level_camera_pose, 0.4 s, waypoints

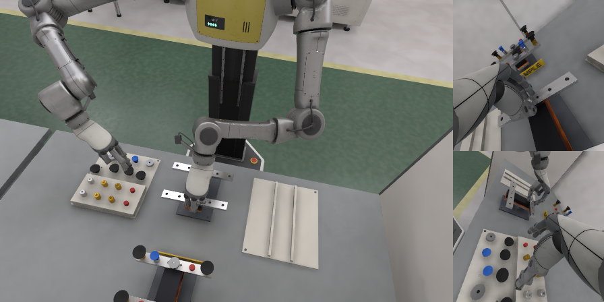R -333 728 505, 0 100 0, 83 0 -55, 104, tips 9 -10 133, 26 112 135, 6 113 135, -11 43 72. L -59 771 379, 0 100 0, 18 0 98, 21, tips 15 -30 134, 26 -67 135, 7 -67 135, -11 -46 60. Base. Camera 860, 4 80 60, 100 -5 0
R417682376500600500583500445104t500500500i500500500m500500500r500500500 L485693345500600500518500598021t500500500i500500500m500500500r500500500 B500500500

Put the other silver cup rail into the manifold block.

R419679378500600500583500445093t501509501i500493501m500493500r500500501 L485693345500600500518500598006t500499500i500500501m500501500r500501500 B500501500
